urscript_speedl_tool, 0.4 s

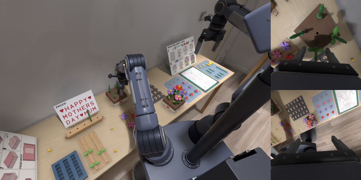R 419 402 710, 0 100 0, 95 0 30, 110. L -67 808 758, 0 100 -1, 11 1 99, 70. Base. Camera 924, 3 73 69, 100 -4 0

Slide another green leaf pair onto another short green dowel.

speedl(in_tool([0.000, 0.000, 0.000, 0.00, 0.00, 0.00]), a=5) # right
rq_move(0) # right
speedl(in_tool([0.001, 0.000, -0.067, 0.00, 0.00, 0.00]), a=5) # left
rq_move(93) # left
set_base([0.000, 0.000, 0.000])
